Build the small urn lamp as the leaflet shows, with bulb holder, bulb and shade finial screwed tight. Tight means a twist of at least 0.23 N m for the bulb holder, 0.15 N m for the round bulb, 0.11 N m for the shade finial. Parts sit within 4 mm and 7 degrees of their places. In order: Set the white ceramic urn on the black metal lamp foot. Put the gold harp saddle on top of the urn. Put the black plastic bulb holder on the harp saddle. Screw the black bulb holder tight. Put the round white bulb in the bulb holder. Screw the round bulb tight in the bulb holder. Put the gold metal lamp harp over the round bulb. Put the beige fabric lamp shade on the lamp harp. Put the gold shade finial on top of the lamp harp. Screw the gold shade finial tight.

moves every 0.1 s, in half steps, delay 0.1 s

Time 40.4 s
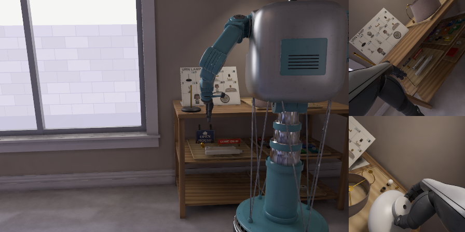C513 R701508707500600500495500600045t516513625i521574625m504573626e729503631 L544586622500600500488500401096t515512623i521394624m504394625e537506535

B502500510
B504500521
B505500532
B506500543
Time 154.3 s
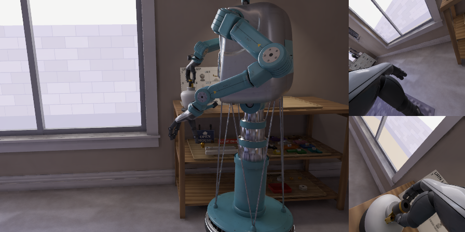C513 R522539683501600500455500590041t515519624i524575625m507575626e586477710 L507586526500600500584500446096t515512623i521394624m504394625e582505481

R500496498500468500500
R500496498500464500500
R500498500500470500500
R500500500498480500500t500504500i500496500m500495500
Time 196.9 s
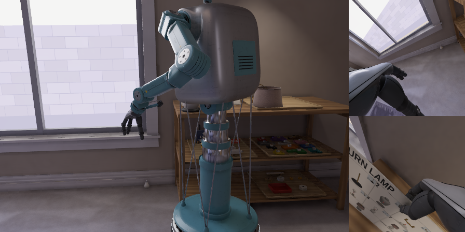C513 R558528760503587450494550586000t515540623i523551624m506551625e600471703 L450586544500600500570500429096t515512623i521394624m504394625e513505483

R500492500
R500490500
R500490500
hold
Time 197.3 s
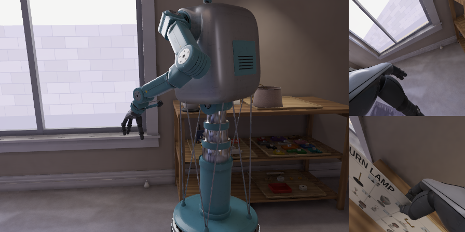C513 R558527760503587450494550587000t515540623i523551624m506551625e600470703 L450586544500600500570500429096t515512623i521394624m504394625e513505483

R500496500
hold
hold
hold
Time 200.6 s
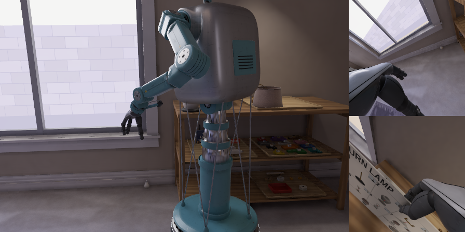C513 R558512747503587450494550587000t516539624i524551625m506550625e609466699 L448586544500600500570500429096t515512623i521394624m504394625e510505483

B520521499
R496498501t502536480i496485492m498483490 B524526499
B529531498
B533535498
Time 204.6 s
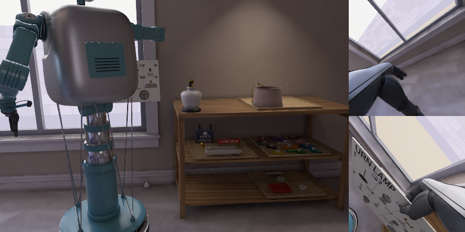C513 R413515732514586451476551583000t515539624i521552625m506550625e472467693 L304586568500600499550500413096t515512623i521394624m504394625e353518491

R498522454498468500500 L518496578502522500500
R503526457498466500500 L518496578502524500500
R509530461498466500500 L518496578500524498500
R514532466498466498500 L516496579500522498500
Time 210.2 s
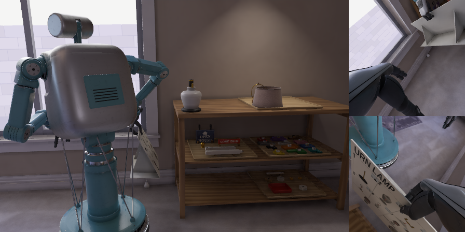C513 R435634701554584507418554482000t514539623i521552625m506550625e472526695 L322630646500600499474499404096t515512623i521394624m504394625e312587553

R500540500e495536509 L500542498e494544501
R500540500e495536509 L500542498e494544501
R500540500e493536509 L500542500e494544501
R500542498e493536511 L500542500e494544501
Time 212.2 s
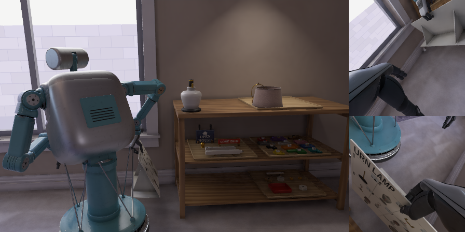C513 R434666701553584507417554483000t514539623i521552625m506550625e466551704 L321662646500600500474500404096t515512623i521394624m504394625e306620553

R498516502 L507506523504504499500
R495532505500500498500 L512512543506508497500
R491544505501502496500 L516518560506512497500
R489554506 L518520574508514497500
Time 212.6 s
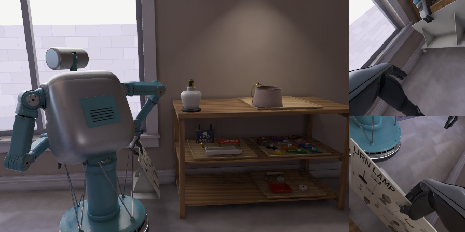C513 R434671701554584507418554483000t514539623i521552625m506550625e465558704 L323664653501600502470502405096t515512623i521394624m504394625e306622560

R489562506501502496500 L521520582509516495500
R489564506 L523520584511516494500
R487564506501502496500 L527522585511518494500
R485562506 L525524587511518494500
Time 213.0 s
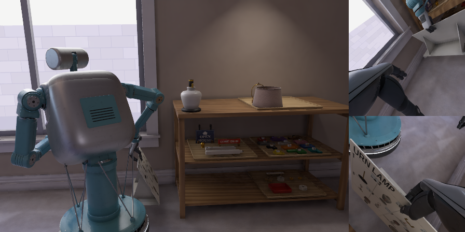C513 R432684703556583507419556484000t514539623i521552625m506550625e462572703 L328668670505600508459510409096t515512623i521394624m504394625e305622577

R487562506501502496500 L524526590511516494500
R487562506501502496500 L524526590511516494500
R486560504501502496500 L521526588511516494500
R488554504 L520524578511516494500e500466591
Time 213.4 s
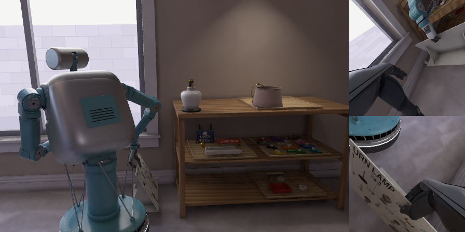C513 R429697704558581506420559486000t514539623i521552625m506551625e457585700 L333673689510598515448518416096t515512623i521394624m504394625e306618596

R492544503 L517520566510514497500e497460583
R496534502 L510514547506510497500e498466565
R498528500 L506508531504506499500e504476544
R498522500 L502504514502502500500e503488520
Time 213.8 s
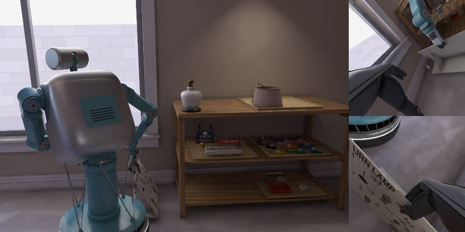C513 R428706704559581506420559486000t513539623i521552625m506551625e452592699 L337677702514597519442524422096t515512623i521394624m504394625e306611610

R498518502 L501502504
R498514502
R500508502 L500500500
R500504500500502498500
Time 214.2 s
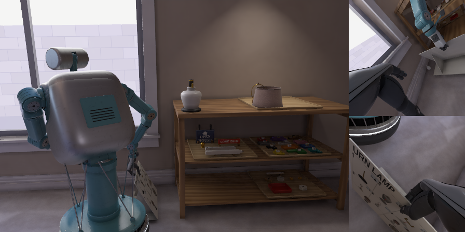C513 R427710705559581506420559487000t513539623i521552625m506551625e450594698 L337678703514597519441524423096t515512623i521394624m504394625e306610611

hold
hold
hold
R502500500
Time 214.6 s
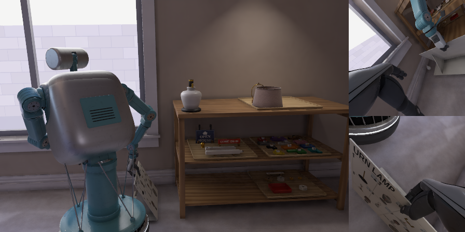C513 R427711705559580506421559487000t513539623i521552625m506551625e450595698 L337677703514597519441524423096t515512623i521394624m504394625e306610611

R500502498
R499504496502500498500
R498506496
R498508496
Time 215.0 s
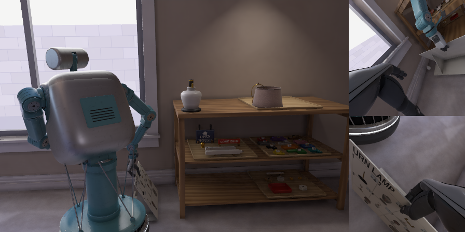C513 R427711704560580506421560487000t513539623i521552625m506551625e450596697 L337677703514597519441524423096t515512623i521394624m504394625e306610611

R498506496500502498500
R498504496
R498502498502500498500
hold
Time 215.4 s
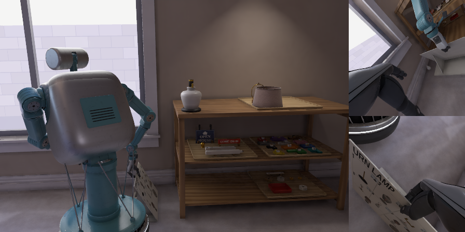C513 R427713703560580506421560488000t513539623i521552625m506551625e449597696 L337677703514597519441524423096t515512623i521394624m504394625e306610611

R500500500500500498500
hold
hold
hold
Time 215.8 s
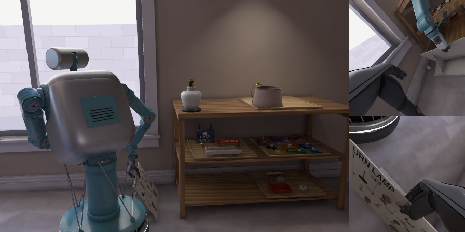C513 R427713703561579506422561488000t513539623i521552625m506551625e449597696 L337677703514597519441524423096t515512623i521394624m504394625e306610611

R499498520
R496498549
R494496594
R492496626
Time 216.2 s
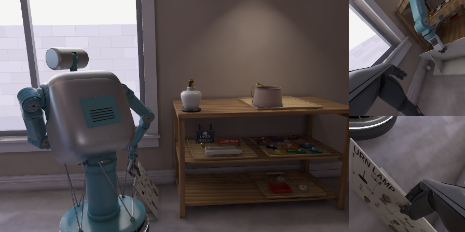C513 R427713713561579506422561488000t513539623i521552625m506551625e445597699 L337677703514597519441524423096t515512623i521394624m504394625e306610611

R492498622
R492500592
R495500553
R497498527
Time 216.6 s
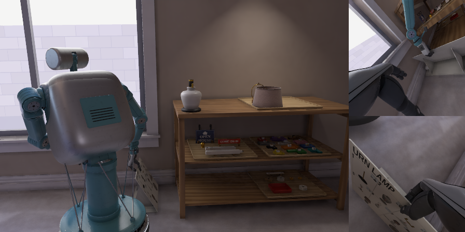C513 R425713733561579505421561488000t513539623i521552625m506551625e433601701 L337677703514597519441524423096t515512623i521394624m504394625e306610611

hold
R501500504
hold
hold
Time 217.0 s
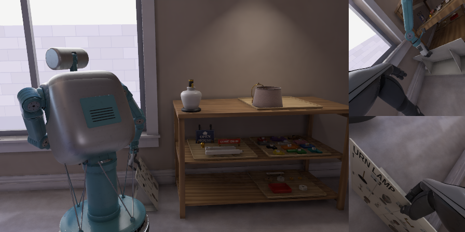C513 R425713735561579506422561488000t513539623i521552625m506551625e432602701 L337677703514597519441524423096t515512623i521394624m504394625e306610611

hold
R500498498502500500500
R501498496
R505496491502500502500
R509494489504500501500t501534481i498484492m499482488
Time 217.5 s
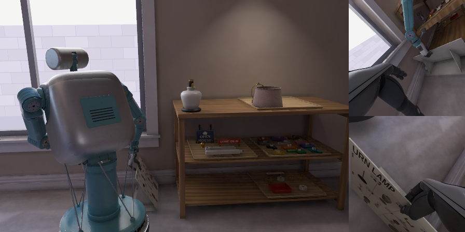C513 R425713734560579506421561489000t513539623i521552625m506551625e434601701 L337677703514597519441524423096t515512623i521394624m504394625e306610611

R508490487506498501500
R508488483508500503500i498486493e535474508
R510484481508500503500t502535481i497493497m499481488
R509480479507500505500i496498500
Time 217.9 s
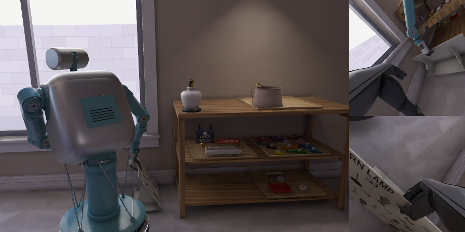C513 R427711731559580511420560492000t512539623i527549624m506551625e442596702 L337677703514597519441524423096t515512623i521394624m504394625e306610611

R509478479507500505500
R512476480509500505500t504534481i496493497
R512476482510500503500t504534482i496488494
R512478482508500503500i496486493m499481488
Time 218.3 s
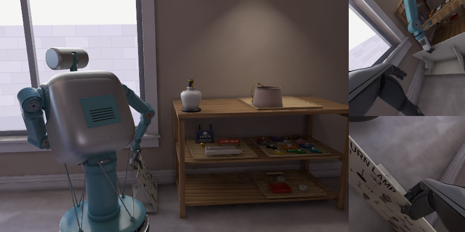C513 R429706727556582516418557495000t513540623i524553626m505552625e450590702 L337677703514597519441524423096t515512623i521394624m504394625e306610611

R512480482508498503500
R510480483509498505500
R510480485509500505500t504534482i496489495m498480487
R510478485509500505500
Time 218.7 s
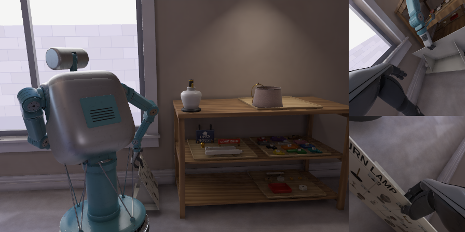C513 R431702723553582521416554498000t512540623i525551625m506552626e457585700 L337677703514597519441524423096t515512623i521394624m504394625e306610611

R510480483511498505500t505534481m498479486
R510480483511498505500
R508484487508500503500i496488494m498479486
R507486491
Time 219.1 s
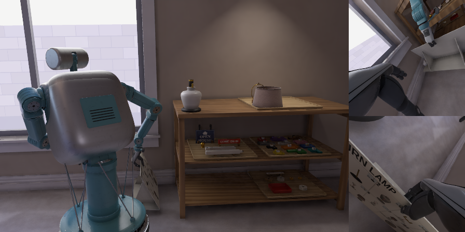C513 R433698720550583527414551501000t512540623i524552625m506552625e462582697 L337677703514597519441524423096t515512623i521394624m504394625e306610611

R505492493502500502500t506534482i497487494
Ri497485493m499479487
R500498500502500500500
R500498500
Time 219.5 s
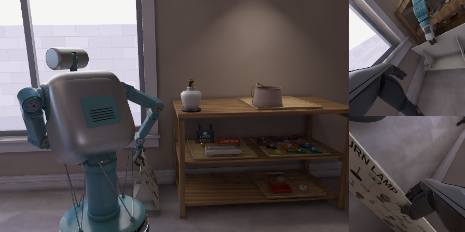C513 R434697719548583528413550502000t513540623i520551624m506552626e463581697 L337677703514597519441524423096t515512623i521394624m504394625e306610611

Ri500481490m499480487
Ri500480490m499481488
hold
Ri498485493m499481487
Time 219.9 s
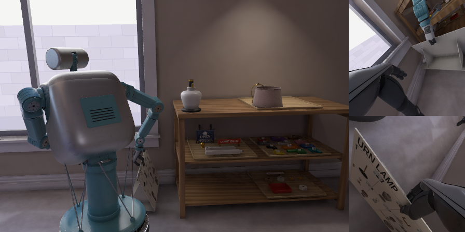C513 R434697719549583528414550502000t514539624i523551624m506551625e463581697 L337677703514597519441524423096t515512623i521394624m504394625e306610611

Rt504535480i497490495m498480486
R498500500502498500500i497492496m498479486
R498504498504498499500
R495508495506496499500t505534481i497488494
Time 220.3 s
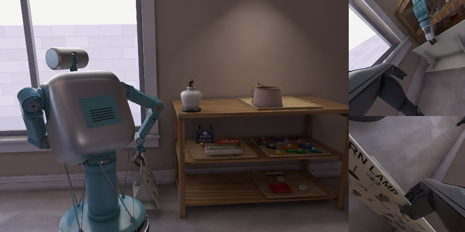C513 R434697719548583529413550501000t514540623i523551625m506551626e463581696 L337677703514597519441524423096t515512623i521394624m504394625e306610611

R493512493506496497500
R493514491506494497500i497485493
R491514491508494499500
R492510487508496499500
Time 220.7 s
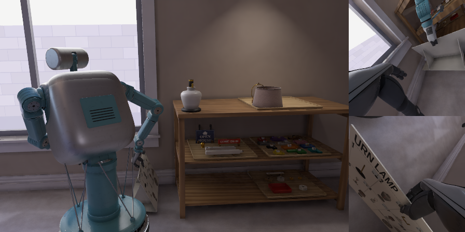C513 R433700718548581534414551500000t514540623i522552625m506551625e463585693 L337677703514597519441524423096t515512623i521394624m504394625e306610611

R496502482510498499500
R497496476512498498500i497487494
R499490474512498498500
R499488474512498498500
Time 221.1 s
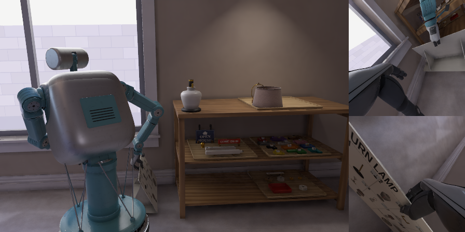C513 R432700714548578540414551502000t514540623i522552625m506551625e465587689 L337677703514597519441524423096t515512623i521394624m504394625e306610611

R499488474512500500500i498485493
R498490472512500500500
R498488472512500498500i497488495
R499488474512500498500t504535481i496495498
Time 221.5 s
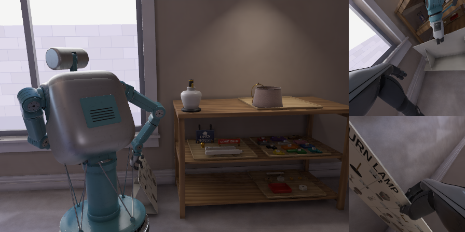C513 R432698708547575547414551506000t515539624i527549624m506551625e468588684 L337677703514597519441524423096t515512623i521394624m504394625e306610611

R498488472512500498500
R500490470512500500500i497492496
R500490470512500500500i496489495
R500492468512500498500
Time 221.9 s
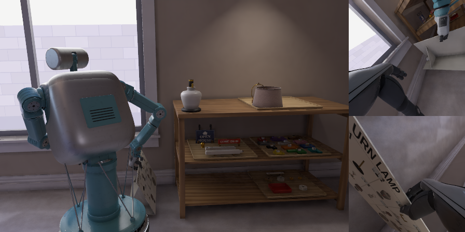C513 R431696703548571552414550510000t515540623i525552625m506551625e470589679 L337677703514597519441524423096t515512623i521394624m504394625e306610611

R500490468512500498500
R500492470512500498500
R501492474512500498500
R499494478508500499500
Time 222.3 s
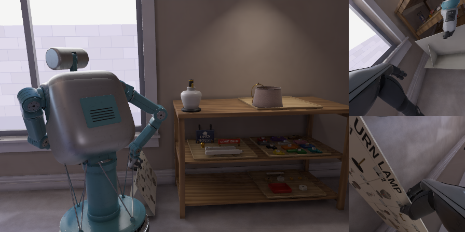C513 R431694697548566558414550514000t514540623i524552625m506551625e471591674 L337677703514597519441524423096t515512623i521394624m504394625e306610611

R500496488506500499500
hold
hold
R500500500
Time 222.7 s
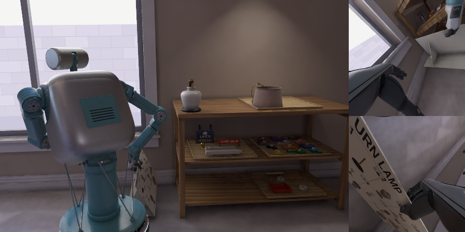C513 R431693694548564560414549516000t514540623i524552625m506551625e471591672 L337677703514597519441524423096t515512623i521394624m504394625e306610611

hold
hold
Rt505534481i496488494
hold
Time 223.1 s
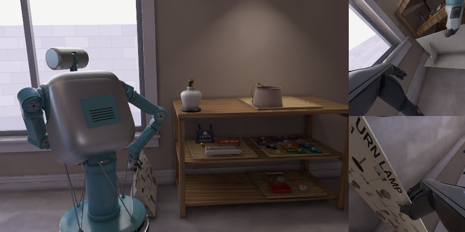C513 R431694694548564560414549516000t514540623i524552625m506551625e471591672 L337677703514597519441524423096t515512623i521394624m504394625e306610611

L500500498
R498496500 L494500487500496500500e484506482
R498494502 L490500467498492500500e465514460
R497492504500500500500 L484500438498484500500
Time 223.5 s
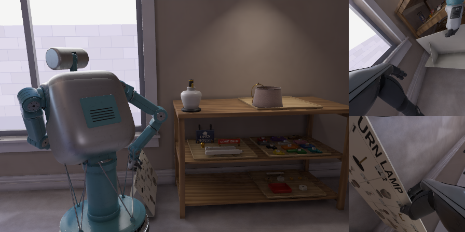C513 R431693695548564560414549516000t514540623i524552624m506551625e471591672 L336677701514597520443524421096t515512623i521394624m504394625e303612607

R495492507 L483500412496478499500
R493488509500502500500 L475496388496472499500
R493484511 L470494377494468499500e513538347
R492482513500502500500 L469498367494466499500e530526343
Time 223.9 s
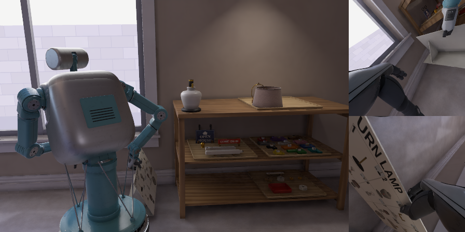C513 R430691696548565559414549516000t514540623i524552624m506551625e471590674 L331677682511598519457522412096t515512623i521394624m504394625e299620580

R490480513498502500500 L468502363492466499500e537510346
R490480513 L466502363492466501500
R490480513500504500500 L466500365492464501500
R489480511500504500500t506534481i497487495m498478485 L469500367492464501500
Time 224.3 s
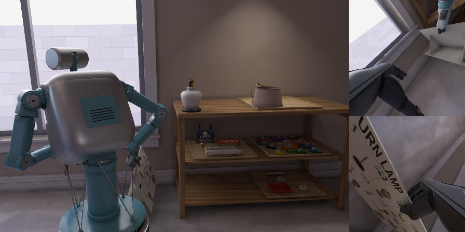C513 R428688699549566557414549516000t515540623i524552624m506551625e471587677 L324676653507598516480517404096t515512623i521394624m504394625e307619549

R488480514498502498500e497490523 L471502367492466499500
R490480515498502498500 L469502367494466499500
R488482516i496489495m498479485 L464502365492466501500
R488480514500504500500 L464500361492466501500
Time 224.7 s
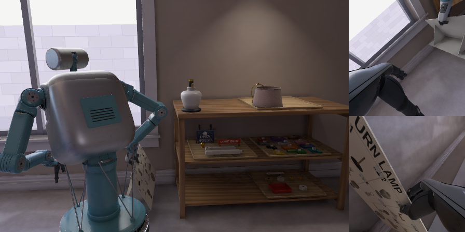C513 R426684702550567555415549517000t515539624i525551625m506551625e471585682 L318676626504599513505513401096t515512623i521394624m504394625e316608524

R490480513 L466498359492464501500
R488480514500502500500 L468498361492464501500
R488480514498502500500 L468500363492464501500
R488480514498504500500 L464506361492466501500
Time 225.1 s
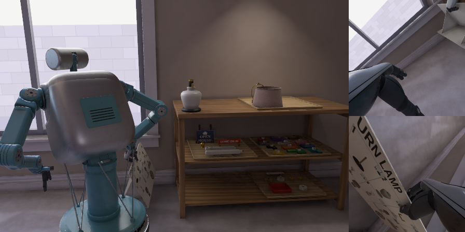C513 R424680705551568553415549518000t515539624i525552625m506551625e471583684 L311675597502600509529508405096t515512623i521394624m504394625e328590507

R490480513 L462508362492466501500
R492482513500502498500 L464508363490464501500
R491482511500502498500 L468508365490464501500
R491486511500502500500 L472506377492468501500
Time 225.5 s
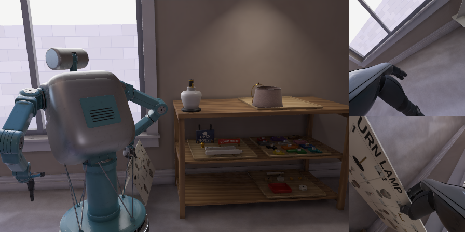C513 R422676707552569551415550519000t515539624i525552625m506551625e470581687 L303676570500600505552504415096t515512623i521394624m504394625e337575501

R493488507500502500500 L474502394494472501500
R497492504t506535481i495488495 L482500422494480501500
R498494502 L489500449496486501500
Ri496487494 L495500476
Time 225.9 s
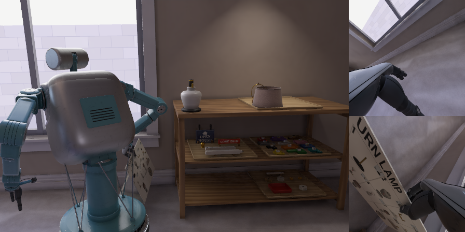C513 R421674709552569550415550520000t515539623i523552625m506551625e470581688 L299676550500600501566501425096t515512623i521394624m504394625e340569500

R500498502t506534481i497484493m498479486 L497500490498498500500
hold
Rt504534481i495485493m498481487
R500500498500500500500i494488494
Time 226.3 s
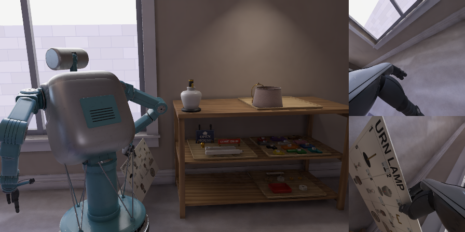C513 R420674709552569550415550520000t518539624i527552625m506549624e470580688 L298676548500600500567500426096t515512623i521394624m504394625e341568500

hold
R500498500t502534481i496483492
L500498502
R500492500i494484493m498485490e500494500 L500494502e502496498
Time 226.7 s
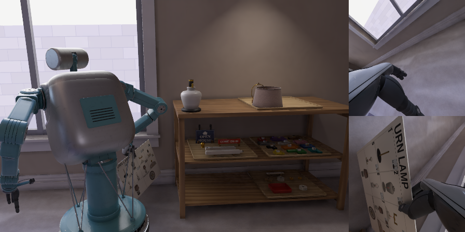C513 R420674709552569550415549520000t521540624i528554625m506547623e470580688 L298676548500600500567500426096t515512623i521394624m504394625e341568500

R500484500i492488495e503488496 L500486502e503490496
R498476502e505484489 L500478502e503484494
R498472500t498533482i495482492m498484489e506480487 L498472502e503480492
R500466500t497532482i495479490e508474485 L498466500e505476489
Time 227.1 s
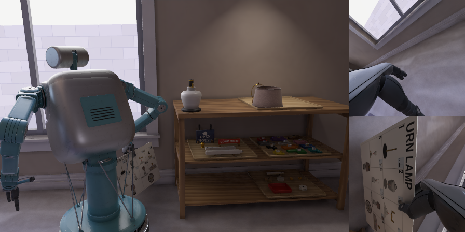C513 R420671709552569550415549520000t522542623i524556626m506547623e471577687 L298672549500600500567501426096t515512623i521394624m504394625e341565499

R500458500t495531482m498488491e508468485 L500460500e504470487
R498452500t494532482i494481491m499489493e508462485 L500454500502500502500e506464485
R498446500e510458487 L500450500e506460485
R500440500t494531483i496480490m498486491e511454489 L500444500e506456483
